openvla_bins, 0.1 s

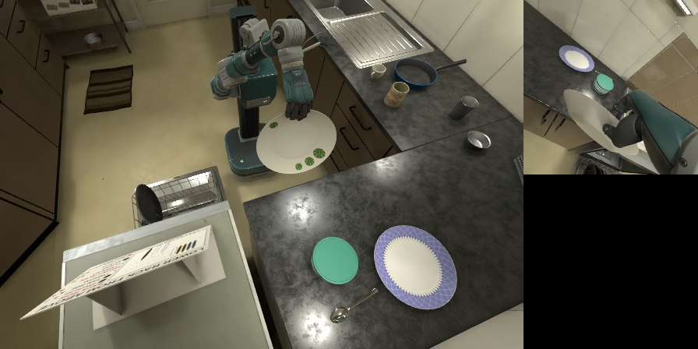R 118 -184 746, 1 55 83, 30 79 -53, 0, tips 17 38 122, 21 50 125, 7 49 124, -12 47 121, -27 49 109. Base. Camera 1729, 1 -48 -88

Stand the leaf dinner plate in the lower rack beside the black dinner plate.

119 130 132 131 124 124 0 128 128 128 128 128 128 128 128 128 128 128 128 128 128 128 128 128 128
